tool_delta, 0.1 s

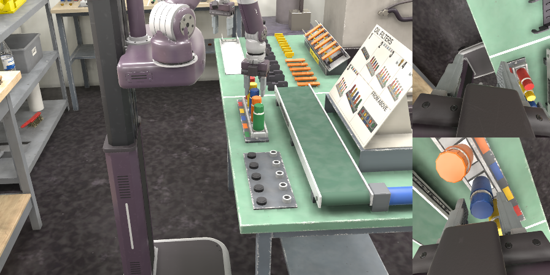R 156 708 1655, -1 100 -1, -94 0 34, 49. L 49 572 2000, 0 100 0, 86 0 -51, 57. Base. Camera 1683, -2 47 88, 100 4 0

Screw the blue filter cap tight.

R500500499500500447500 L500500500 B500500500
